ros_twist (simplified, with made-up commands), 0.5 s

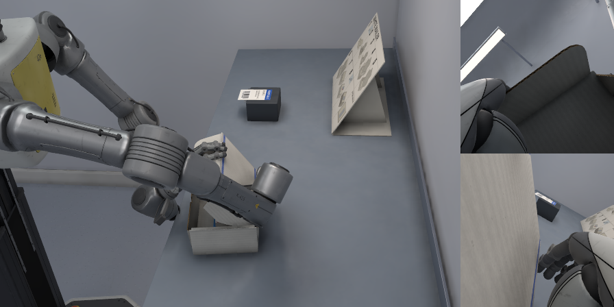R 648 -45 68, -12 23 -97, 15 97 21, 89, tips 10 -1 134, 25 104 135, 7 103 135, -11 104 131. L 551 -45 169, 100 -4 -5, -5 0 -100, 104, tips 9 10 133, 24 -109 136, 7 -113 136, -12 -113 131. Base. Camera 631 -1181 988, -4 83 -56, 100 -1 -8

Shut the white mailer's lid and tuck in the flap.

right_twist: {linear: {x: 0.003, y: -0.001, z: 0.001}, angular: {x: 0.00, y: 0.00, z: 0.00}}
right_gripper: {position: 0.089}
right_thumb: {thumb_x: 0.000, thumb_y: 0.000, thumb_z: 0.000}
right_index: {index_x: 0.000, index_y: 0.000, index_z: 0.000}
right_middle: {middle_x: 0.000, middle_y: 0.000, middle_z: 0.000}
right_ring: {ring_x: 0.000, ring_y: 0.000, ring_z: 0.000}
left_twist: {linear: {x: -0.002, y: -0.001, z: 0.002}, angular: {x: -0.01, y: -0.02, z: -0.01}}
left_gripper: {position: 0.102}
left_thumb: {thumb_x: 0.000, thumb_y: 0.000, thumb_z: 0.000}
left_index: {index_x: 0.001, index_y: 0.006, index_z: 0.003}
left_middle: {middle_x: 0.000, middle_y: 0.000, middle_z: 0.000}
left_ring: {ring_x: 0.000, ring_y: 0.000, ring_z: 0.000}
cmd_vel: {linear: {x: 0.000, y: 0.000}, angular: {z: 0.000}}
